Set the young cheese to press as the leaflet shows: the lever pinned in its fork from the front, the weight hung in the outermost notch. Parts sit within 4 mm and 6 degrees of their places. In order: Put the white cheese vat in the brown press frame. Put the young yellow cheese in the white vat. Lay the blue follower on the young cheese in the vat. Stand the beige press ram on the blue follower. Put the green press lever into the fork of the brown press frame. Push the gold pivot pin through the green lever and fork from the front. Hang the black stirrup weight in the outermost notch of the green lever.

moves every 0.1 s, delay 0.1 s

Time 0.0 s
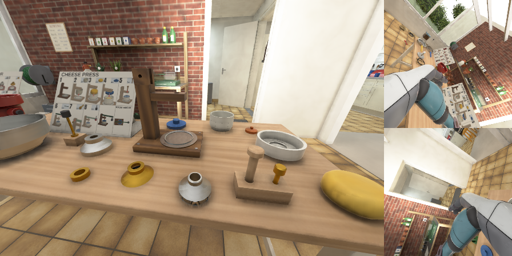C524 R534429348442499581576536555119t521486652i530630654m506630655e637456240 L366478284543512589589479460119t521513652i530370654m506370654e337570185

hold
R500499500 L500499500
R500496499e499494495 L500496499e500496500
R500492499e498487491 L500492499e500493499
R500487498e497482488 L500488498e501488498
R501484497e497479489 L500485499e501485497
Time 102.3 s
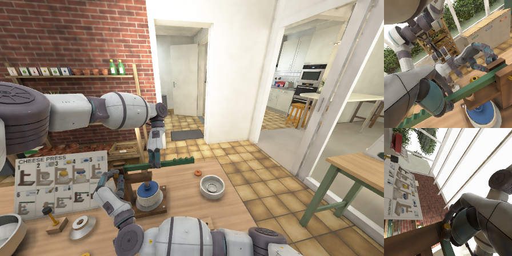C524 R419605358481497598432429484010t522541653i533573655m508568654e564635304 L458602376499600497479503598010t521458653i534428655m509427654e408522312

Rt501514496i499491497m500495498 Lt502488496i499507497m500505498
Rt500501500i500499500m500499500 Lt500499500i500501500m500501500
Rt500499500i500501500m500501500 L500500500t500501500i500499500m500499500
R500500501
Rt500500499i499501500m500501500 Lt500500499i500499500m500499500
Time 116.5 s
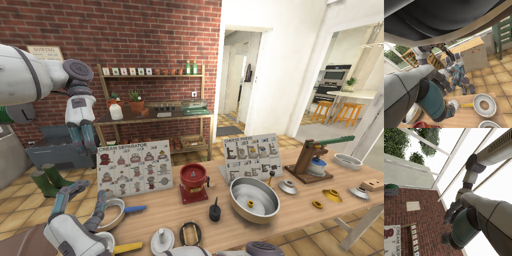C524 R427583320482497598433427485035t521531653i533586654m509586654e560642296 L414559344500600497440503580034t522469653i534414654m509414654e361503268

R516499505494505513500t500490500i500510500m500510500
R520499507494506516500t500489500i500511500m500511500e499514480
R522499507493507517500t500489500i500511500m500511500e498514480
R524500509493508517500t501488500i500511500m500511500e498513480
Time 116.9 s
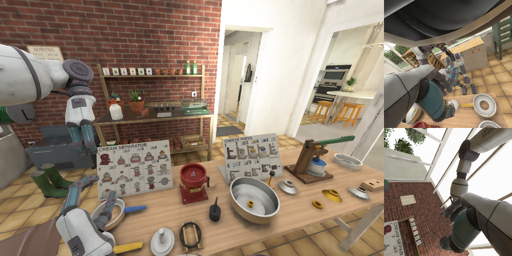C524 R435583323488503599448414496060t521518653i534598655m509599655e560648289 L414559344501600497440503580034t522469653i534414654m509414654e362503268

R527501509492508517500e498514478
R529501510493508517500e500513479
R532501510493508517500t500498500e501512480
R533503511492509516500e502511480
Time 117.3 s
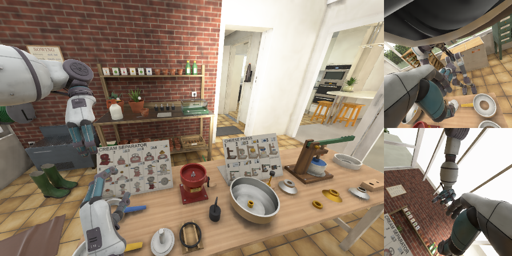C524 R446584326496512599470405510076t522510653i534606655m509606654e561653281 L414559344501600497440503580034t522469653i534414654m509414654e362503268

R536504512492509516500e503510480
R537506512493509516500e505510480
R540508512493509517500e506510480
R541509513493510516500e506509481
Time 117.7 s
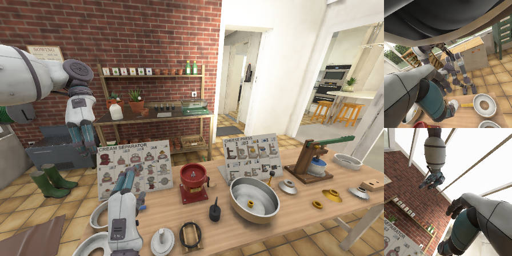C524 R462586331503522597494403522076t521509653i534606655m509606654e563656273 L414559344501600497440503580034t522469653i534414654m509414654e362503268

R542510512492510516500e507508481
R542512512492510516500e508507480
R543514512493510516500e508507480
R543516512493511516500e509507480
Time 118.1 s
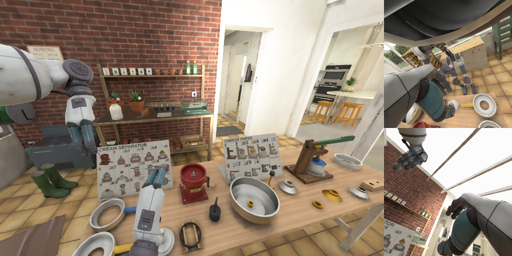C524 R479591336509534594519407532076t521509653i534606655m509606654e567659266 L414559344501600497440503580034t522469653i534414654m509414654e362503268

R542518511493511516500e508507479
R541519510493511516500e507506479
R540522509494511516500e507507478
R539523508494511516500e506507479
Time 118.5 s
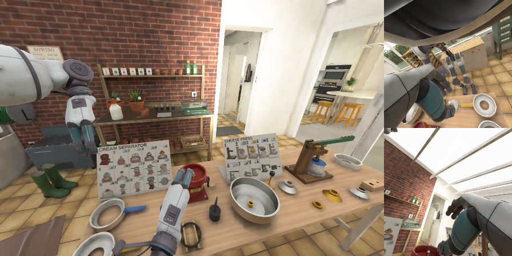C524 R496599339512544589544417535076t521509653i534606655m509606654e571662257 L414559344501600497440503580034t522469653i534414654m509414654e362503268

R537525507494511516500e504506478
R535527506494511515500e502506478
R533528505494511515500e500505477
R531529504494512516500e497505478
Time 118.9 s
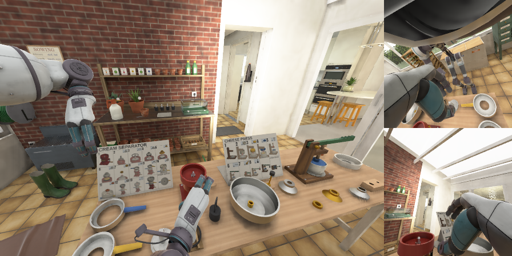C524 R510610342513554583566432533076t521509653i534606655m509606654e573664248 L414559344501600497440503580034t522469653i534414654m509414654e362503268

R528530502494512516500e495505478
R525531501494511516500e494505477
R523532500495511516500e492505476
R521532500495511516500e490504477
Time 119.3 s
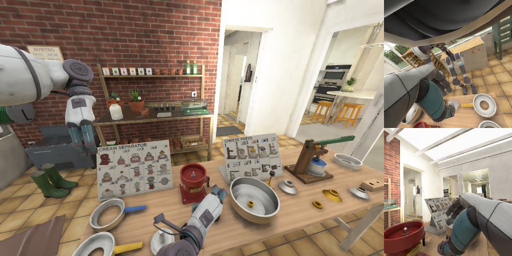C524 R520623342511562577584452526076t521509653i534606655m509606654e571666239 L414559344501600497440503580034t522469653i534414654m509414654e362503268

R518534498495511516500e489504477
R516533498495511516500e487504477
R514534496495511516500e486503476
R513534496496510516500e486503476
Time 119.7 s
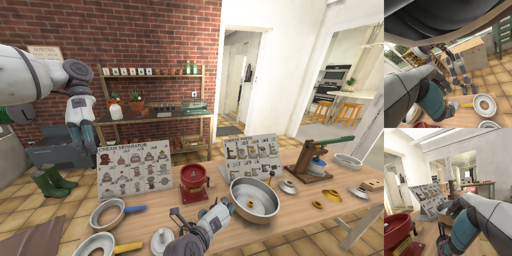C524 R527637341507569572595474516076t521509653i534606655m509606654e567667229 L414559344501600497440503580034t522469653i534414654m509414654e362503268

R511533495496510516500e485502476
R509533495496510515500e484502477
R507526495497508513500e486500482
R505520496497506509500e490500487
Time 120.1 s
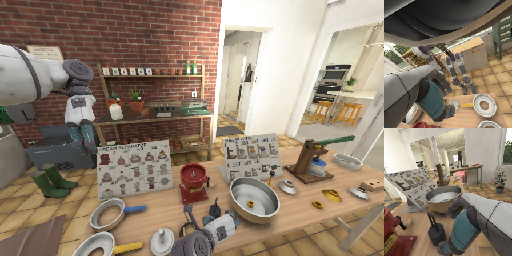C524 R530650339500573568600496504076t521509653i534606655m509606654e561668220 L414559344501600497440503580034t522469653i534414654m509414654e362503268

R502510498498503505500e495500494
hold
R500500500
hold
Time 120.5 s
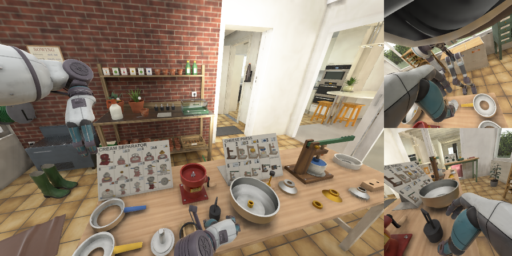C524 R531653338499575567600500501076t521509653i534606655m509606654e560668218 L414559344500600497440503580034t522469653i534414654m509414654e362503268

hold
R500504507
R500508515
R500510520
R500510520
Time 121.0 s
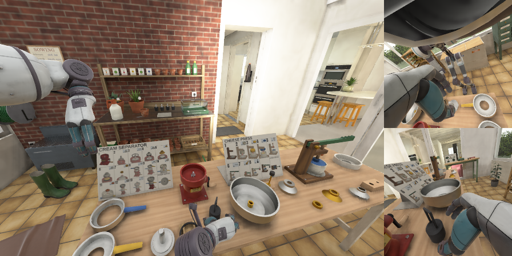C524 R531655343499575567600500501076t521509653i534606655m509606654e559668221 L414559344500600497440503580034t522469653i534414654m509414654e362503268

R500509519e499500513
R500507518e500500513
R500507516e500500512
R500506513
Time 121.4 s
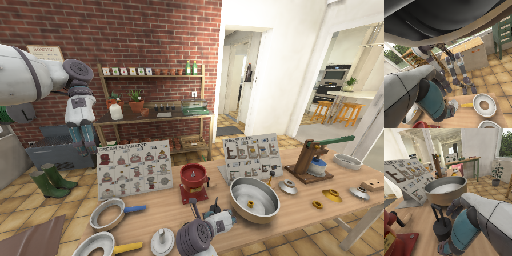C524 R531658351499575567600500501076t521509653i534606655m509606654e559668226 L414559344500600497440503580034t522469653i534414654m509414654e362503268

R500504508
hold
hold
hold
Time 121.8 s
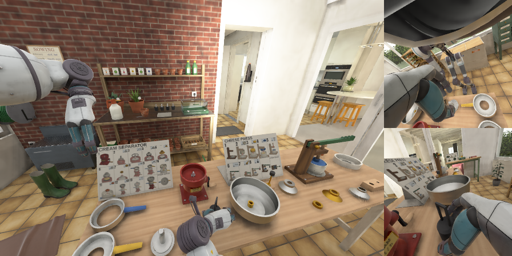C524 R531659353499575567600500501076t521509653i534606655m509606654e558668227 L414559344500600497440503580034t522469653i534414654m509414654e362503268

R499500499t500504500i500496500m500496500
R498499499t500507500i500493500m500493500
Rt500510500i500490500m500490500
Rt500511500i500489500m500489500
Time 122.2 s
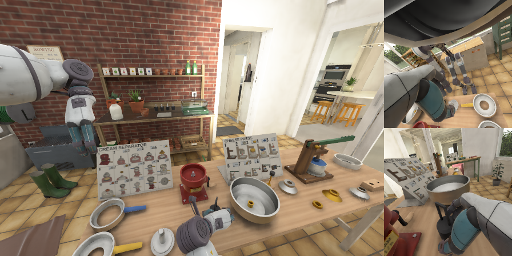C524 R531659352499575567600500501064t522515653i534599655m509599655e558668227 L414559344500600497440503580034t522469653i534414654m509414654e362503268

Rt500510500i500489500m500489500
Rt500510500i500489500m500489500
Rt500498500i500499500m500499500
Rt501510498i499496499m500496498
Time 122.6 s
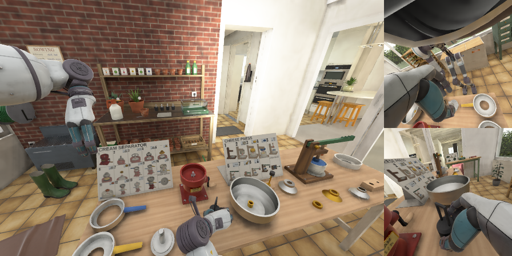C524 R531659352499575567600500501052t521520654i534592655m509592655e558668227 L414559344500600497440503580034t522469653i534414654m509414654e361503268

Rt502522495i499491497m499491496
Rt502530493i499486497m499486495
hold
Rt502529493i498483497m500483495
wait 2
Rt503530493m499484496
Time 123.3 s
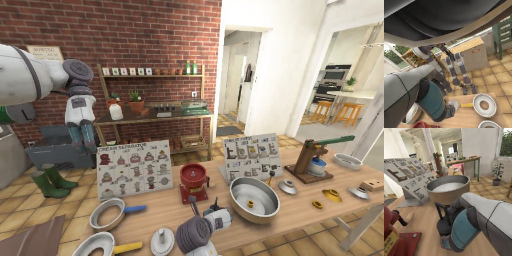C524 R531659352499575567600500501048t521523653i533592655m509591655e558668227 L414559344500600497440503580034t522469653i534414654m509414654e362503268

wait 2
R499494500
R500488500
R500480501
R502472502501499500500e500499513
R504458506501494500500e506498522
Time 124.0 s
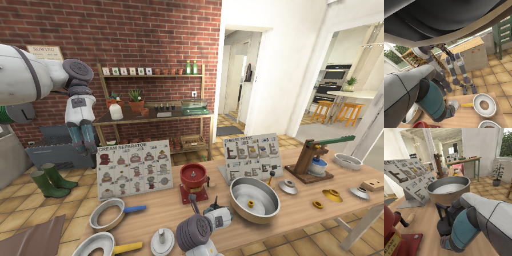C524 R531655352499575566600500501048t520523653i533591655m509591655e557668230 L414559344500600497440503580034t522469653i534414654m509414654e362503268

R508448512501490500500e511496530
R515445519500487500500e515495535
R522450523500486500500e521493536
R534459526500486500500e531493531
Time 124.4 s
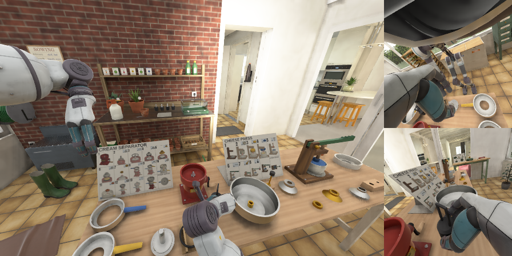C524 R534636359490575566599500516048t520523653i533591655m509591655e563666243 L414559344500600497440503580034t522469653i534414654m509414654e362503268

R544467526501487500500e539492523
R552477522501489500500e545492512
R557483517501490500500e547492502
R560489511501491500500e549492493
